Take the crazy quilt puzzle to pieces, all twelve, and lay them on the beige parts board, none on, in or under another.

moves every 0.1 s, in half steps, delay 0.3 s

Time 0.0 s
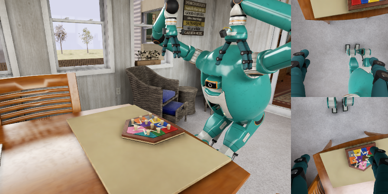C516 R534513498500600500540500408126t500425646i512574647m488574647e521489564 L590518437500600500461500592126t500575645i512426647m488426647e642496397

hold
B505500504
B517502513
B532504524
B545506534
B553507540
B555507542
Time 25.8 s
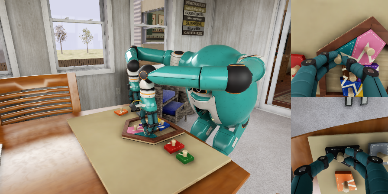C516 R484588504500600500556500417025t500479645i512520647m488521647e478515577 L503584419500600500444500583007t500512646i512488647m488487647e571525389

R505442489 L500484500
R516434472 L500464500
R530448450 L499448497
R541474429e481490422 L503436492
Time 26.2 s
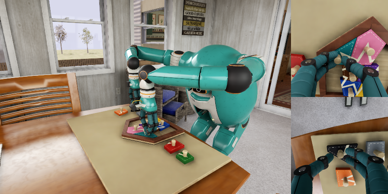C516 R484581503500600500556500417025t500478646i512521647m488521647e479512577 L503583419500600500444500583006t500511646i512488647m488487647e571524389

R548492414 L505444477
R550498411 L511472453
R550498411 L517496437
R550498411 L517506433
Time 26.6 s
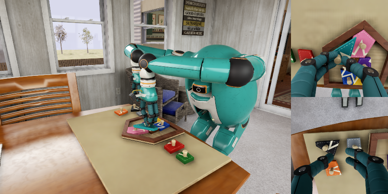C516 R491574492500600500556500417025t500478646i512521647m488521647e476510568 L503572418500600500444500583006t500511646i512488647m488487647e572520389

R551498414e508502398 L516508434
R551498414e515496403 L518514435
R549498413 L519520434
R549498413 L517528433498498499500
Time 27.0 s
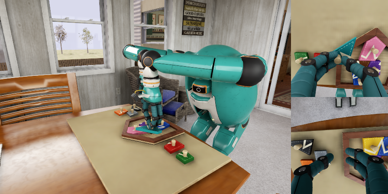C516 R502573472500600501556501417025t500478646i512521647m488521647e475512545 L507571405500600500444500583006t500511646i512488647m488487647e578518385

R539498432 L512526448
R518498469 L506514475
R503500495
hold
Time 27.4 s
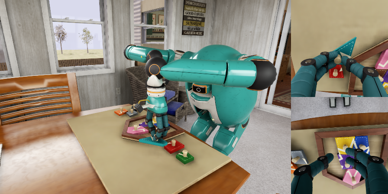C516 R513573454500600501556501417025t500478646i512521647m488521647e479512523 L511576391500600500443500582006t500511646i512488647m488487647e584520382

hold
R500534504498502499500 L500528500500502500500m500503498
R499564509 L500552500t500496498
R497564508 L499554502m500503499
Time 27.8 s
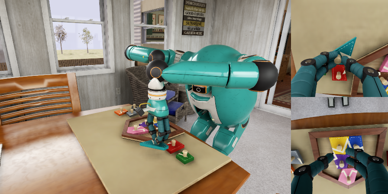C516 R514573452500600500556500417025t500478646i512521647m488521647e481512519 L511577389500600500443501582006t500511646i512488647m488487647e585521381

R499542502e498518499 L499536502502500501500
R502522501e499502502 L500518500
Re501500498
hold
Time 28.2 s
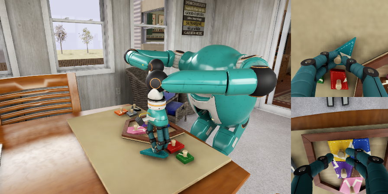C516 R514584453501600500556500417025t500478646i512521647m488521647e480518520 L511586389500600500444500583006t500511645i512488647m488487646e585525381

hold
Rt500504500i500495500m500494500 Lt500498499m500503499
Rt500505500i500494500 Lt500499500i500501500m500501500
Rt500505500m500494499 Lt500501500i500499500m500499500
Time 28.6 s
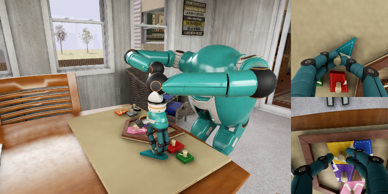C516 R514585453500600500556500417025t500478646i512521647m488521647e480518520 L511587389500600500444500583006t500511645i512488647m488486647e585526381

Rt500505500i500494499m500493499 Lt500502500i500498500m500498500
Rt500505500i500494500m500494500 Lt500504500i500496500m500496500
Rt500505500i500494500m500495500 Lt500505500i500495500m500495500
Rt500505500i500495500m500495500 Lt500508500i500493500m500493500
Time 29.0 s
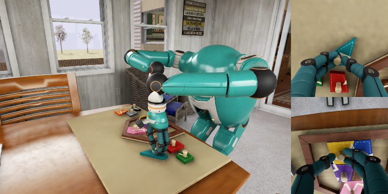C516 R514585453500600500556500417015t500483645i512516647m488515647e480518520 L511587389500600500444500583007t500512645i512488647m488486647e585526381

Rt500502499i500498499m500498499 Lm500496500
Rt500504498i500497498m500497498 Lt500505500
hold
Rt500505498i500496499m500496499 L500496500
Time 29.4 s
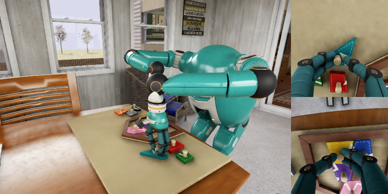C516 R514585453500600500556499417007t500487646i512511648m488511647e480518520 L511587389500600500444500583020t500518645i512482647m488480647e585526381

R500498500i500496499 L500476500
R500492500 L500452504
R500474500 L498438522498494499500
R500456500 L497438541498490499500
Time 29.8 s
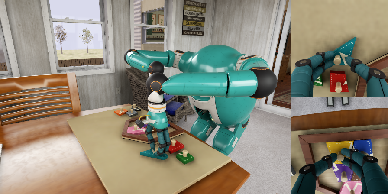C516 R514585453501600500556499417006t500487646i512511647m488511647e480518520 L511585389500600500444500583025t500521645i512480647m488479647e585525381

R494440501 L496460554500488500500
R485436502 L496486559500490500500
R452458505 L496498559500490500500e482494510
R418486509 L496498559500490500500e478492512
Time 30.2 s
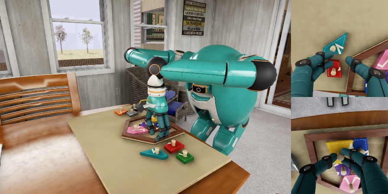C516 R514577453500600500556499417006t500487646i512511647m488510647e480514521 L510573397500600500439500579025t500522645i512480647m488479647e583520382

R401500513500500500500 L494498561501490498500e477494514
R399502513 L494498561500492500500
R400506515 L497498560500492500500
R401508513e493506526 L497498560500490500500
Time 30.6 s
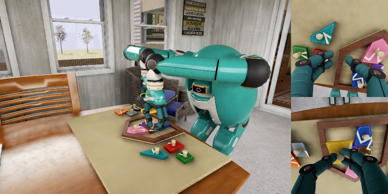C516 R501571454501600500556499417006t500487646i512511647m488510647e478512525 L509573408500600499434501575025t500522645i512480647m488479647e580519384

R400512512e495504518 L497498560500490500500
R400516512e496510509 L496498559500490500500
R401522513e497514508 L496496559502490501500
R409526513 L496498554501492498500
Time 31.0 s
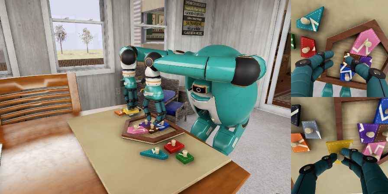C516 R480572457501600500556499417006t500487646i512511647m488510647e476514532 L509573421500600499429501570025t500522645i512480647m488479647e575518387

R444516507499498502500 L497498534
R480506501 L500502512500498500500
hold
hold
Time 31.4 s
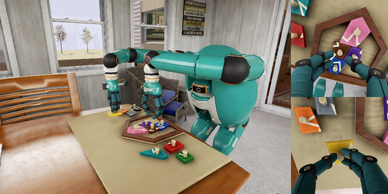C516 R459577460501600500556500417006t500487646i512511647m488510647e476516533 L508572433501600499425501566025t500522645i512480647m488479647e569518391

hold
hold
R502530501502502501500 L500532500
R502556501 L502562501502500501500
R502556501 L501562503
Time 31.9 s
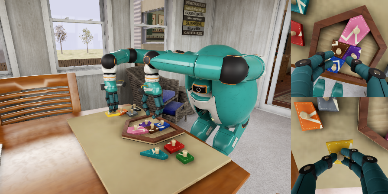C516 R458577460500600500556500417006t500487646i512511647m488510647e476517533 L508572433500600499424501565025t500522645i512480647m488479647e569518392

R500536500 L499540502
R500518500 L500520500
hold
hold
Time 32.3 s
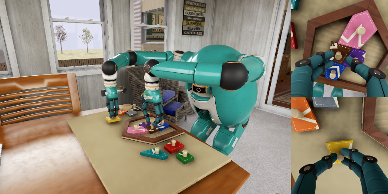C516 R459586460500600500556500417006t500487646i512511647m488510647e475521533 L508582434500600500424500565025t500522645i512480647m488479647e569523391

hold
Rt500502499i500498499m500499499 Lt500496500i500505500m500505500
Rt500499500i500500501m500501500
Rt500498500i500502500m500502500 Lt500496500i500505500m500505500
Rt500497500i500503500m500503500 Lt500496500i500505500m500505500
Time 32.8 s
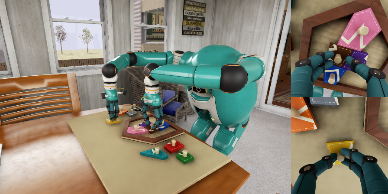C516 R459588460500600500556500417006t500487645i512511647m488510647e475522533 L508584434500600500424500565025t500522645i512480647m488479647e569525391

Rt500496500i500504499m500504500 Lt500496500i500505500m500505500
Rt500492500i500509500m500509500 Lt500496500i500505500m500505500
Rt500494500 Lt500496500i500505500m500505500
Lt500496501i500506500m500505500
